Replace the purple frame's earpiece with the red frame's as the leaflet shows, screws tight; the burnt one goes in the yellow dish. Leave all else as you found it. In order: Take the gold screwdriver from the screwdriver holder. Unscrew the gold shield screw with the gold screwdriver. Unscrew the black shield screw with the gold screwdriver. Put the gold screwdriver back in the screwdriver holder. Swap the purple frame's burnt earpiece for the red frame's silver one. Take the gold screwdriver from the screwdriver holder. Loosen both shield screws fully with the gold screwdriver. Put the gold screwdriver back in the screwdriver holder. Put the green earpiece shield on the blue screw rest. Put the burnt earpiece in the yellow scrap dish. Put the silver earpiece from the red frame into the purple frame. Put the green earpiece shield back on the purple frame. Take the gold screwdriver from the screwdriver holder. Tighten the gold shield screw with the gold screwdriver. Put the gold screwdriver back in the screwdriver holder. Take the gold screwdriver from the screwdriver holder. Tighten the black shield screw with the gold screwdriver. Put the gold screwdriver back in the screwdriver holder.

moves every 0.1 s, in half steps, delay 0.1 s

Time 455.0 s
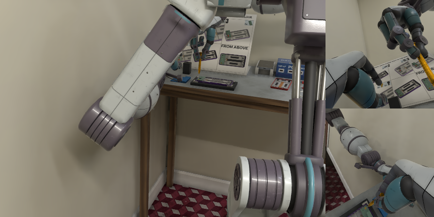C523 R541584598498600496402498480000t522549653i525567654m509556579e668510565 L521594622545536582504591458013t522465654i523418655m509446592e464602460

R501502498500496500500
hold
hold
R500504500500496500500
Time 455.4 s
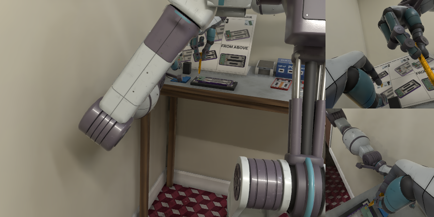C523 R541584598498600496403498477000t522549653i525567654m509556579e668511565 L521594622545536582504591458013t522465654i523418655m509446592e464602460

R500504500500490500500
R499506502500484500500
R500506503500478500500
R500506500500472500500
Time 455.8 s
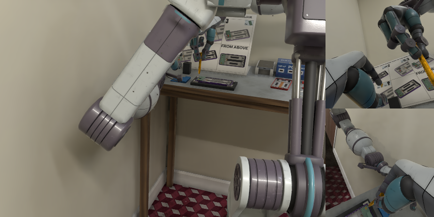C523 R541584598498600496404497471000t522549653i525567654m509556579e667512565 L521594622545536582504591458013t522465654i523418655m509446592e464602460

R499504502500470500500
R497502500498470499500
R499500502500470497500
R498500499501470498500
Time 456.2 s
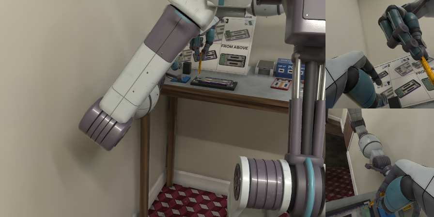C523 R541585598499600496413497451000t522549653i525567654m509556579e661516566 L521594622544536582504591458013t522465654i523418655m509446592e464602460

R499502502500470500500
R497502500500470500500
R500500500498470499500
R498500499500470497500
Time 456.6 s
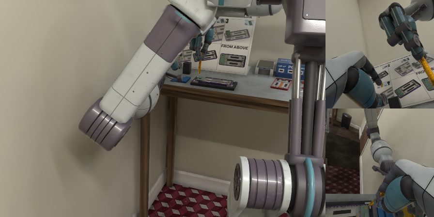C523 R541585598499600496426497433000t522549653i525567654m509556579e654518567 L521594622544536582504591458013t522465654i523418655m509446592e464602460

R500500500501470498500
R498500499501470498500
R500502500500470500500
R497502500500470500500
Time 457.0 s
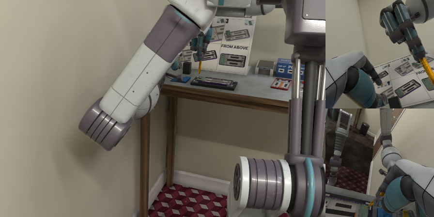C523 R541585598500600496443497418000t522549653i525567654m509556579e646518568 L521594622544536582504591458013t522465654i523418655m509446592e464602460

R499502502500470497500
R498502499500470497500
R498502499501470498500
R498502499501470498500
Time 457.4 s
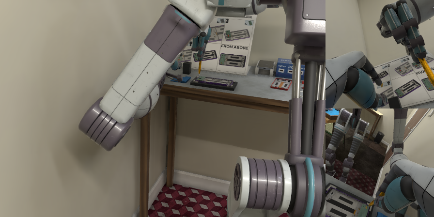C523 R541585598501600496463497407000t522549653i525567654m509556579e638518569 L521594622544536582504591458013t522465654i523418655m509446592e464602460

R500502500501470498500
R499502502501470498500
R499502502501470498500
R498502499500470500500
